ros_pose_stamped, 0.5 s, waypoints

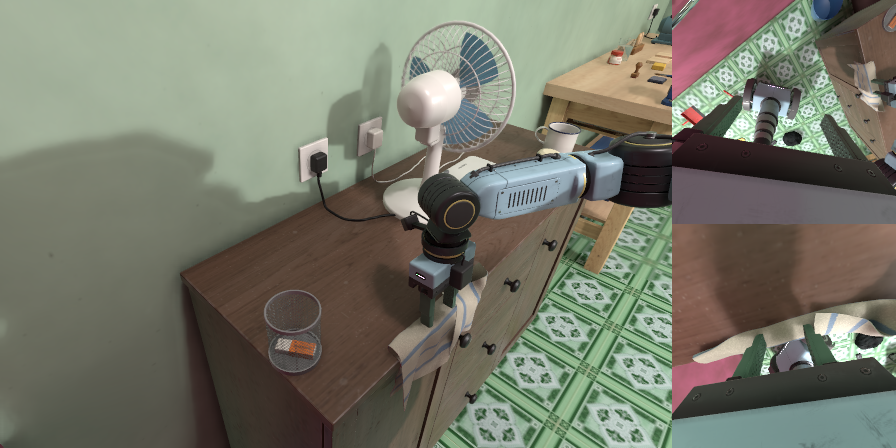R 441 -462 815, -8 6 -99, -74 -67 2, 53. L 421 -31 1201, 0 0 -100, 0 -100 0, 110. Camera 626 23 1337, -1 -81 -58, -100 0 2
right_pose: {position: {x: 0.4415, y: -0.4624, z: 0.8154}, orientation: {x: -0.914, y: 0.403, z: 0.050, w: 0.009}}
right_gripper: {position: 0.0532}
left_pose: {position: {x: 0.4206, y: -0.0311, z: 1.2011}, orientation: {x: 1.000, y: 0.001, z: 0.000, w: 0.000}}
left_gripper: {position: 0.1100}

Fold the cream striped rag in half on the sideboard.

right_pose: {position: {x: 0.4230, y: -0.4795, z: 0.8138}, orientation: {x: -0.913, y: 0.404, z: 0.051, w: 0.010}}
right_gripper: {position: 0.1098}
left_pose: {position: {x: 0.4209, y: -0.0314, z: 1.2010}, orientation: {x: 1.000, y: 0.001, z: 0.001, w: 0.000}}
